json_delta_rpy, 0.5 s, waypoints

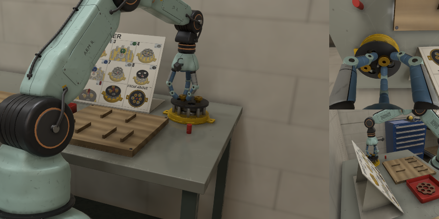R 464 -338 89, 0 0 -100, 77 63 0, 35, tips 0 -26 146, 22 12 146, -22 12 147. Base. Camera -703 -244 409, 95 -3 -31, -1 -100 6

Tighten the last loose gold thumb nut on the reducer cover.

{"arm": {"position": {"x": 0.0, "y": 0.3, "z": 0.0}, "rotation": {"roll": 0.2, "pitch": 0.3, "yaw": 68.0}, "grip": 0.18, "thumb": {"thumb_x": 0.0, "thumb_y": 4.0, "thumb_z": 0.0}, "index": {"index_x": -4.0, "index_y": -2.0, "index_z": 0.0}, "middle": {"middle_x": 4.0, "middle_y": -2.0, "middle_z": 0.0}}, "base": {"forward": -0.1, "left": -0.1, "turn_left": 0.0}}
